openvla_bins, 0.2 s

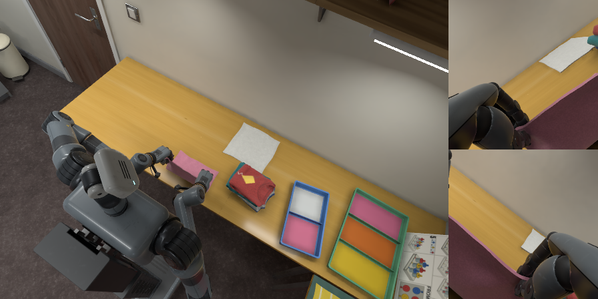R -109 153 1274, -8 28 96, 43 -86 29, 0, tips 15 40 123, 24 51 125, 6 52 126, -13 47 121. L -284 56 1303, 9 37 93, -55 79 -27, 0, tips 14 -41 122, 24 -52 123, 6 -51 126, -13 -48 121. Base. Camera 2115, 11 -50 -86

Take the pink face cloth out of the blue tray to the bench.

134 121 132 112 121 132 0 128 128 128 128 128 128 128 128 128 128 128 128 133 122 133 112 118 132 0 128 128 128 128 128 128 128 128 128 128 128 128 128 128 128
